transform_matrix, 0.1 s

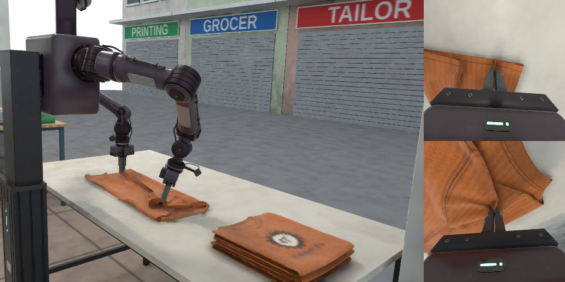R 309 -269 46, -23 20 -95, -67 -74 1, 3. L 425 258 29, 0 0 -100, 100 1 0, 4. Base. Camera -501 -1410 524, 66 73 -18, 74 -67 5
right matrix: 0.703 -0.672 -0.232 0.309 -0.640 -0.741 0.204 -0.269 -0.309 0.005 -0.951 0.046; gripper: 0.003
left matrix: -0.011 1.000 -0.004 0.425 1.000 0.011 -0.003 0.258 -0.003 -0.004 -1.000 0.029; gripper: 0.004
base: 0.000 0.000 0.000

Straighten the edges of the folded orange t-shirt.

right matrix: 0.705 -0.673 -0.226 0.308 -0.643 -0.740 0.198 -0.268 -0.300 0.005 -0.954 0.035; gripper: 0.005
left matrix: -0.010 1.000 -0.002 0.424 1.000 0.010 -0.003 0.259 -0.003 -0.002 -1.000 0.025; gripper: 0.006
